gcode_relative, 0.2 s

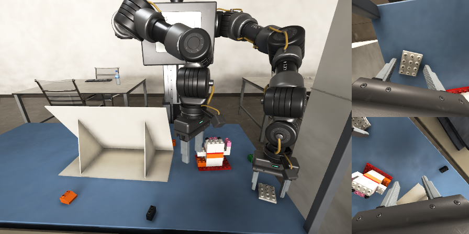R 590 23 151, -1 0 -100, 77 -64 -1, 56. L 608 262 20, 0 0 -100, -41 -91 0, 69. Base. Camera 996 -26 436, -92 1 -38, 2 100 -2

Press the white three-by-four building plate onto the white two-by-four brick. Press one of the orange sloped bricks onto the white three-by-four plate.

T1 G91 G1 X31.1 Y-22.5 Z-6.5 A0.0 B-0.2 C1.7 S56.3
